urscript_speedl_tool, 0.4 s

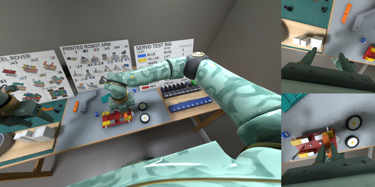R -84 452 237, 1 100 0, 97 -1 26, 17. L -430 389 152, 0 100 0, 97 0 26, 73. Base. Camera 535, 0 78 62, 100 0 0

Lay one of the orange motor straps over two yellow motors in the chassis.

speedl(in_tool([0.000, -0.001, 0.037, 0.00, 0.00, 0.00]), a=5) # right
rq_move(234) # right
speedl(in_tool([0.000, 0.000, 0.000, 0.00, 0.00, 0.00]), a=5) # left
rq_move(86) # left
set_base([0.000, 0.000, 0.000])
